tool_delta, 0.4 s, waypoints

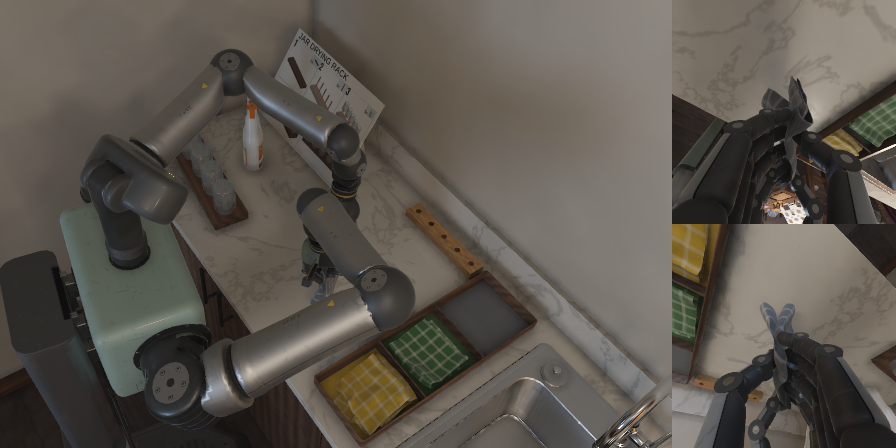R 64 1231 892, 7 98 20, -95 1 31, 0, tips 0 -12 146, 23 1 146, 0 6 148, -23 -1 146. L 87 1233 975, -8 97 -21, 95 0 -32, 1, tips 0 17 145, 23 0 145, 0 -2 147, -23 3 146. Base. Camera 2320, 6 76 64, 100 -8 0

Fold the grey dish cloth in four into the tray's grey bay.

R502471493496500481499t500510496i500498499m500491497r500497498 L493515494496500481499t500493498i500500500m500505497r500501499 B500500500
